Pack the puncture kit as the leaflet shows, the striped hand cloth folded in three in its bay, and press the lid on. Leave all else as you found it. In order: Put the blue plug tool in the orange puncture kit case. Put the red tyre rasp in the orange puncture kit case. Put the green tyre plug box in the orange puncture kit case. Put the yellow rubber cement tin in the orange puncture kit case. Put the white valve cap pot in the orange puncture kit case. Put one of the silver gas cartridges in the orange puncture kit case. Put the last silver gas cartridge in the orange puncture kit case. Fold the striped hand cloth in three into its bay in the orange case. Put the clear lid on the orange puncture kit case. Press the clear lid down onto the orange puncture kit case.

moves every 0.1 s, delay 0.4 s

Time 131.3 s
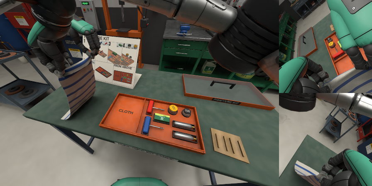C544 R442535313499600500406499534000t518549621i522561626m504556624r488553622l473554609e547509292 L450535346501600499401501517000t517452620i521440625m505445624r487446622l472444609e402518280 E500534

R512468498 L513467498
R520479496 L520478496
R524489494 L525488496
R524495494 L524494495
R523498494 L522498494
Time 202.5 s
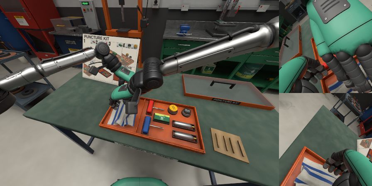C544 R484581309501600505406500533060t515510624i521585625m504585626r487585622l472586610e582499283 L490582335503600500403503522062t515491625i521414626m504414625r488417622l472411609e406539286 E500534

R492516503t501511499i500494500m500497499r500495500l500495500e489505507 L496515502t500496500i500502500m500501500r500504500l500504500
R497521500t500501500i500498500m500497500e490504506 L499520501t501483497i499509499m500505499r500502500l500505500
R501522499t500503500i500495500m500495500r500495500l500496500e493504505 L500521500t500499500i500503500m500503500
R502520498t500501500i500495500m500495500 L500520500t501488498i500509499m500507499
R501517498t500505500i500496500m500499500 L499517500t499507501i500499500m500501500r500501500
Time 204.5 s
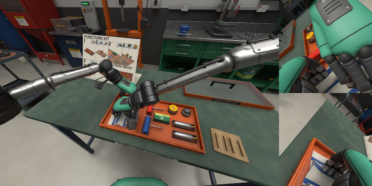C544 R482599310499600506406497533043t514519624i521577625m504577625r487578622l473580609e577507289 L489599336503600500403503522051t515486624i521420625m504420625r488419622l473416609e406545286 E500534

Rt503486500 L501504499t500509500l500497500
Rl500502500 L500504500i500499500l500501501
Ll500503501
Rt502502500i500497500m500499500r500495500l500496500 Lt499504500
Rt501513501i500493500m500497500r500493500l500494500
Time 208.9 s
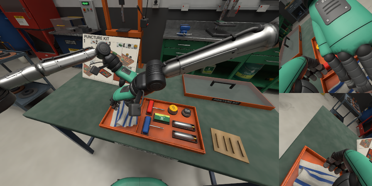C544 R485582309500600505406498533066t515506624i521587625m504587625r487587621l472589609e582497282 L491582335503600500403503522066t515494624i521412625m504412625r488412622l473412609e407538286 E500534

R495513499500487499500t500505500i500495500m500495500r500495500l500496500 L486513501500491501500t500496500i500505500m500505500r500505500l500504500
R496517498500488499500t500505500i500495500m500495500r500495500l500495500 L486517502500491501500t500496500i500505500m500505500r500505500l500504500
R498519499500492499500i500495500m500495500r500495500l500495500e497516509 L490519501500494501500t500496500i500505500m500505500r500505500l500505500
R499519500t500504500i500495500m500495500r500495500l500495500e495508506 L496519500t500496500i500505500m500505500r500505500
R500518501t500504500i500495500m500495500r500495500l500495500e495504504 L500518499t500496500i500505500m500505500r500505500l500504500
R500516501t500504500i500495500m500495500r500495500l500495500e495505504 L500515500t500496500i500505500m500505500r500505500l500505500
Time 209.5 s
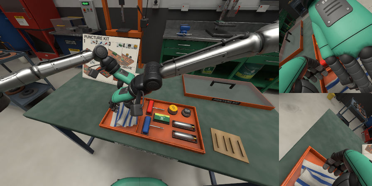C544 R484585309500600505402499521054t515513624i521581625m504582625r487582621l472583609e582502285 L487585335502600500401502514057t515489624i521418625m504417625r488417622l472417609e403539284 E500534

R500513500t500503500i500495500m500495500r500495500l500495500e496503503 L500513500t500496500i500505500m500505500r500505500l500505500
R499509499t500503500i500495500m500496500r500496500l500495500e497501502 L500509501t500496500i500505500m500505500r500505500l500505500
R499506499t500503500i500495500m500496500r500496500l500495500e496502502 L500507500t500496500i500505500m500505500r500505500l500505500
R500505500t500504500i500495500m500496500r500496500l500495500e497500501 L500506500t500495500i500505500m500504500r500505500l500505500
R500503500t500504500i500495500m500496500r500496500l500495500 L500505500t500495500i500505500m500505500r500505500l500505500
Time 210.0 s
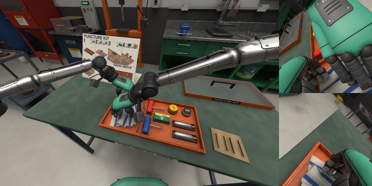C544 R483594309501600505401500514040t515519624i521573625m504574625r487574621l472574609e580508288 L484595335501600500400501509043t515484624i521426625m504425625r488424622l472424609e401542282 E500534

R500502500t500504500i500495500m500496500r500496500l500495500 L499504500t500495500i500505500m500504500r500505500l500505500
R499502500500502500500t500504500i500495500m500496500r500496500l500495500 L499505500500502500500t500495500i500505500m500505500r500505500l500505500
R497502501500505500500t500504500i500495500m500495500r500496500l500495500e496499501 L501505500499505501500t500495500i500505500m500505500r500505500l500506500
R495501501500508500500t500504500i500495500m500495500r500496500l500495500e497503502 L502504500499508501500t500495500i500505500m500505500r500506500l500506500
R495501501500510500500t500504500i500495500m500495500r500496500l500495500e495502502 L503504499499510501500t500495500i500505500m500505500r500506500l500505500
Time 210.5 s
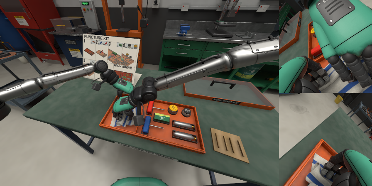C544 R483598309501600505401500515028t515524624i521566625m504567625r488567621l472566609e578508289 L485598336501600501400501509029t515477625i521433625m504433625r488432622l473431609e402543282 E500534

R495501501500511500500t500505500i500495500m500495500r500496500l500495500e495501502 L504504499498510501500t500495500i500505500m500505500r500506500l501505500
R496501502500510500500t500505500i500496500m500495500r500496500l500495500e495502502 L504503499498510501500t500494500i500506500m500505500r500506500l501504500
R497500502500507500500t500505500i500496500m500495500r500496500l500495500e497500501 L503502498499507501500t500494500i500506500m500505500r500506500l501503501
R499498501t500505500i500496500m500495500r500496500l500494500 L501500499499503501500t500494500i500506500m500505500r500506500l500503501
R500495501t501506500i500496500m500495500r500495500 L500497499t500493499i500507499m500505500r500506500l500503501
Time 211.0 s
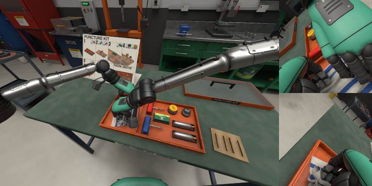C544 R481599309501600505403500525015t515528624i521557625m504560625r488561621l472559609e576508290 L486598336502600502402501520014t515470625i521441626m504440625r488441622l472440609e404544284 E500534

R500492501t501506500i500495499m500495500r500495500 L501494499t500493499i500507498m500505500r500505499l500504500
R500485500t500507500i500495499m500495500r500495500 L501487499t500493499m500505499l501504500
R499479499t500508499m500495499r500495500 L501479499t500492498m500501499e499489501
R499474499t500510499r500495500 L500474498t502476491i499514495m500505497e498486501
R500473500t502518494i499492497m500495498r500497500 L500472498t504462481i497522490m501509495
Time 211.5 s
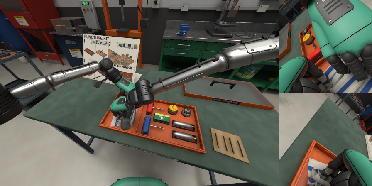C544 R480598309502600505406500535003t515534625i521552626m504553626r487555621l472550609e575508290 L487598335501600501404501529001t515463625i521448626m504448626r488450622l472447609e407544286 E500534

R500476500t504534485i498483492m501491495e505489493 L499476500t506458474i496526486m501511494
R500482499t507546473i497475487m502487493e503490494 L499481501t507464477i495523487
R499489500t507546473i497475487 L499489500
Rm502487493
R500499501 Lt505482491i498510495m500506496r500496500l500496500
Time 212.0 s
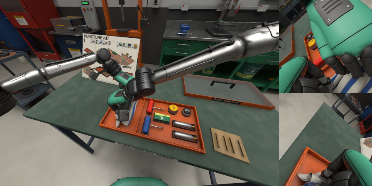C544 R480586309501600505406500535000t514537626i521551626m504549626r487547622l472549609e578502287 L487587335501600500404501529000t514454623i523452625m504451625r488453621l473451609e406539286 E500534

Ri496474486 Li498509495
Rt506545473 Lt505481490i499511494m501507496
Lt508474485i500516492m502510495
R500500499 Lt509468479i499520489m502513493
hold
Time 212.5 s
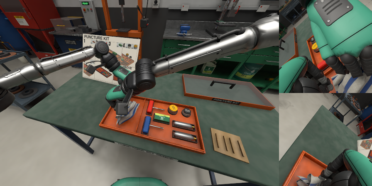C544 R480582309502600505406500535000t515538625i522550626m504548626r487547622l472549609e578500285 L487582335501600500404501529000t512451622i521453624m504450625r488452621l473450609e406537286 E500534

hold
Lt508473483i498517491m503511495
Lt507475485i498516492m503510495
Lt507476486i498515492
Lt506480489i498513494m503508496
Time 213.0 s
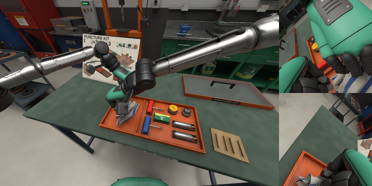C544 R480582309502600505406500535000t515538625i522550626m504548626r487547622l472549609e578500285 L487582335501600500404501529000t512449621i521453624m502449625r488449621l473447609e406537286 E500534

Lt506481490
Lt506480489
Lt506479488i497513493m502509495
Lt506477487i496514493
Lt506475485i497515492m502510495
Lt507473483i498517491m502511494
hold
Lt507472483m501512494
hold
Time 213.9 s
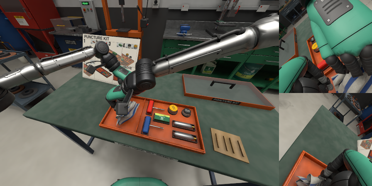C544 R480582309502600505406500535000t515538625i522550626m504548626r487547622l472549609e578500285 L487582335501600500404501529000t513449621i522453624m503449625r488449621l473447609e406537286 E500534

Lt507476486i498515492m502511495
Lt506486493i499510495m503507497
hold
Lt505483490i497511494m502508495
Lt505480488i495511494m502509495
Lt505476484i495512494m502511494
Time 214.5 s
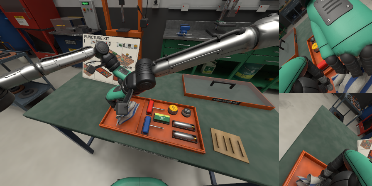C544 R480582309502600505406500535000t515538625i522550626m504548626r487547622l472549609e578500285 L487582335501600500404501529000t512447620i521453624m502449625r488449621l473447609e406537286 E500534

Lt505475483i495513493m501511494
Li495516491
Li497519490
Li497518490
R501503501
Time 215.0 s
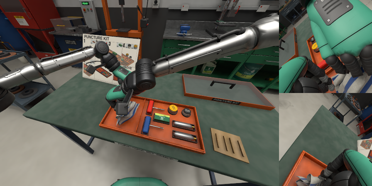C544 R480582309502600505406500535000t515538625i522550626m504548626r487547622l472549609e578500285 L487582335501600500404501529000t516444619i523455623m505450625r488449621l473447609e406537286 E500534

R501508502
R501512503
R501514502
R501514501
R502514501
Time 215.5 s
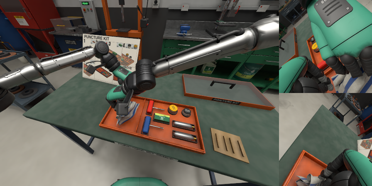C544 R480583310502600505406500535000t515538625i522550626m504548626r487547622l472549609e578500285 L487582335501600500404501529000t515444619i522454624m505450625r488449621l473447609e406537286 E500534

R502513501
R500512501
R500511500e496504503
R501510500e497502502
R501508500t505538480i497480490m501491494r500502500l500501500 L500499500
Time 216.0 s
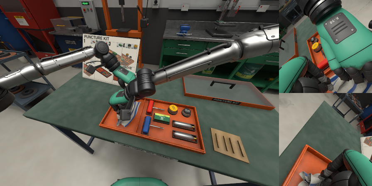C544 R481590311502600505406500535000t515538625i522550626m504548626r487547622l472549609e577503287 L487582335501600500404501529000t515444619i522454623m505450625r488449621l473447609e406537286 E500534

R500506499t502523491i498489495m501496497l500502500
R500505499t500503498i499507501m500507499r500508500l502505499
R500503499t500500499i500504500m500504500r500506500l500505500
R500501499t500498499i499504499m500507500r500507500l500506500
Rt500491500i499508498m500510500r500509500l499510501
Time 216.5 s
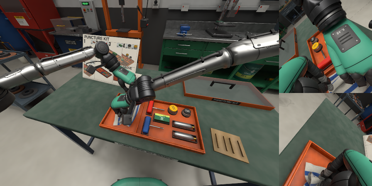C544 R481596311502600505406500535000t515538625i521551626m504549626r487548622l472550609e576506289 L487582335501600500404501529000t515444619i522454623m505450625r488449621l473447609e406537286 E500534

Rt500486500i499514499m500514500r500512500l500512500
Rt500484500i500515500m500515500r500515500l500515500
Rt500489500l500512500
Rt500495500r500507500 L500500500
hold
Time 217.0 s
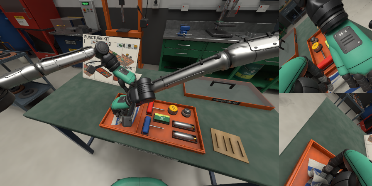C544 R481597311502600505406500535010t515534624i521559625m504560625r487559621l472560609e576507289 L487582335501600500404501529000t515444619i522454623m505450625r488449621l473447609e406537286 E500534

hold
Rt500494500i500506500m500506500r500506500l500506500
Rt500493500i500507500m500507500r500507500l500507500
hold
hold
hold
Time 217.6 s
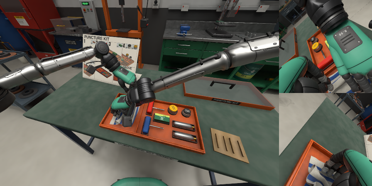C544 R481597311502600505406500535036t515521624i521572625m504572625r487573622l472574609e576507289 L487582335501600500404501529000t515444619i522454623m505450625r488449621l473447609e406537286 E500534

Rt500499500i500501500l500501500
Rt500494500i500506500m500506500r500506500l500507500
R500498500t500499500i500501500m500501500r500501500l500502500
R500494500t500494500i500505500m500506500r500506500l500505499
R500490499t500493500i500507500m500507500r500507500l500505499
R500485499
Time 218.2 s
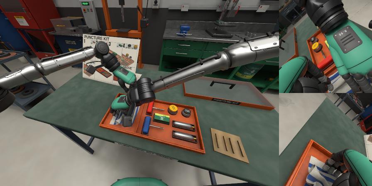C544 R481597311502600505406500535050t515514624i521579625m504580625r487580621l472582610e576507289 L487582335501600500404501529000t515444619i522454623m505450625r488449621l473447609e406537286 E500534

R500479499
R500477500e504489493
R500478501e504489493
R499481501e504493495
R499486500e504497497
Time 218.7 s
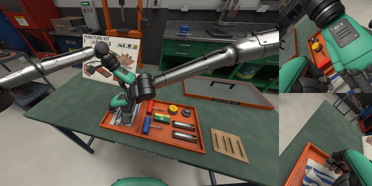C544 R481592311501600505406500535069t515505624i521589625m504589625r487590622l472591609e577505288 L487582335501600500404501529000t515444619i522454623m505450625r488449621l473447609e406537286 E500534

R500493500e502498498
hold
hold
hold
R502506494500499502500t501505500i500495500m500496500r500495500l500496501
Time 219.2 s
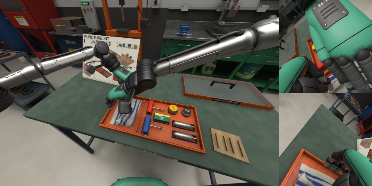C544 R480582311501600505406500535070t514505624i521589625m504589625r487590622l472591609e579500285 L487582335501600500404501529000t515444619i522454623m505450625r488449621l473447609e406537286 E500534

R504512489501498503500t501511500i500489500m500490500r500490500l500490501
R504517491t500513500i500487500m500488500r500488500l500488500
R502519496t500512500i500488500m500488500r500488500l500490499
R501520498t500502500i500498500m500499500r500494500l500496499
R501519499t501515497i500492499m500496499r500494500l500496500
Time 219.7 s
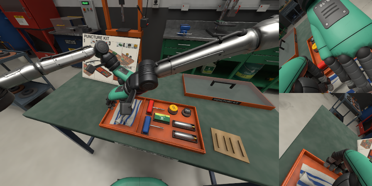C544 R481583309500600505406498534065t515507624i521587625m504587625r487587622l472588609e579500285 L487582335501600500404501529000t515444619i522454623m505450625r488449621l473447609e406537286 E500534

R501516499t500501500i500497500m500496500e497508505
R500512500t500502500e497506504
R500509499t500501500i500499500m500499500e499505503
R500508499t501519496i500491498m500497499r500496500l500496500
R500506500t500503500i500498500m500498500r500497500l500497500
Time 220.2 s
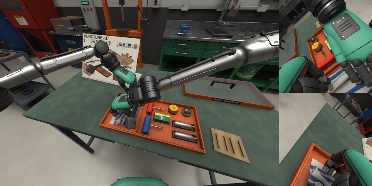C544 R482593307499600506406497533035t516524623i521572625m504576625r487573622l472575609e579504287 L487582335501600500404501529000t515444619i522454623m505450625r488449621l473447609e406537286 E500534

R500505501t499494501i500503501m500499500r500501500l500501500
R500503501
R500503500t500492501i500504500m500502500r500504500l500503500
R502503499t500490501i500504500m500504500r500505500l500504500
R504503499i500503500m500503500r500503500l500502500
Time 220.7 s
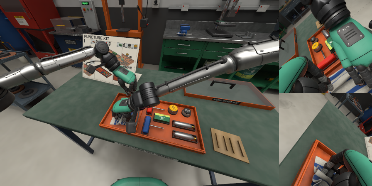C544 R482598307499600506406497533022t516532623i521567624m504571625r487569622l472571609e578507289 L487582335501600500404501529000t515444619i522454623m505450625r488449621l473447609e406537286 E500534

R505503499t501485501i500506500m500506500r500506500l500506500
R506503500t501488501i500502500m500502500r500502500l500502500
R506504500t501483500i500507500m500507500r500506500l500507500
R505504499t501488500i500502500m500502500r500502500l500502500
R505504498t501484499i500507500m500507500r500507500l500507500
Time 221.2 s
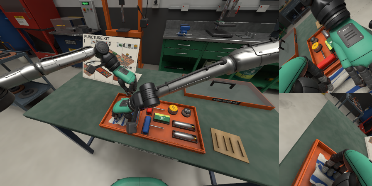C544 R482598308499600506406497533037t514522624i521574625m504574625r487575622l472576609e579508289 L487582335501600500404501529000t515444619i522454623m505450625r488449621l473447609e406537286 E500534

R505503498t502489500i500503500m500503500r500503500l500503500
R505501499499500500500t502486499i500508500m500507500r500507500l501505500
R505499499t502490500i500505500l500504500
R504496499t501490499i500507500m500507500r500507500l501503500
R504492499i500505500m500505500r500505500l500505498
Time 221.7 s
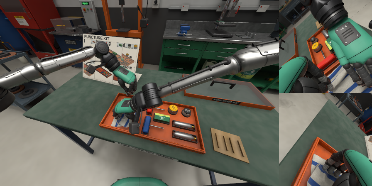C544 R484598307499600506406497533060t514507624i521581625m504582625r487582622l472585609e580508289 L487582335501600500404501529000t515444619i522454623m505450625r488449621l473447609e407537286 E500534

R504487499t500490499i500505500m500505500r500505500l500505498
R504482499
R503477499t499490499e502481489
R501473499t499500500e502480488
R500474499t499507501
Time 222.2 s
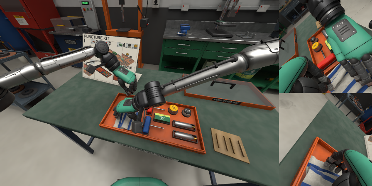C544 R486596307499600505406498533075t517501624i521591625m504591625r487591622l473591608e582506287 L487582335501600500404501529000t515444619i522454623m505450625r488449621l473447609e407537286 E500534

R499478499t499509501
R499488499
R500496500500500499500
hold
Rt500501500
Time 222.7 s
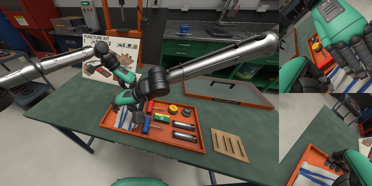C544 R487584306499600505406497533082t515496624i521593625m504593625r487593622l472594607e584498282 L487582335501600500404501529000t515444619i522454623m505450625r488449621l473447609e406537286 E500534

R500500500501500501500t500503500i500497500m500497500r500498500l500492502
R498501500502500505500t500508500i500491500m500491500r500492500l500486502 L502501498500499500500
R497501500503500509500t500512500i500488500m500488500r500488500l500491501 L504503496500497500500
R495503499504500513500t500512500i500488500m500488500r500488500l500494500 L505506495500496500500
R494504498505500516500t500510500i500495500m500495500r500495500l500497500 L506507494500495500500
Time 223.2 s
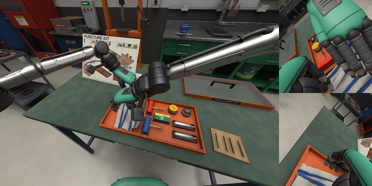C544 R487582306500600505406498533077t515501624i521592625m504593625r487593622l472594607e585497281 L487582335501600500404501529000t515444619i522454623m505450625r488449621l473447609e406537286 E500534

R494510499505500514500t500503500i500496500m500495500r500495500 L506512494500496500500
R495515501504500511500t500503500l500498500 L504517496500497500500
R498518501502500506500t500503500i500497500m500498500 L501521497500498500500
R500518500t501513498i500492499m500497499 L499522498
R500515500t500502500i500499500m500499500 L499518499
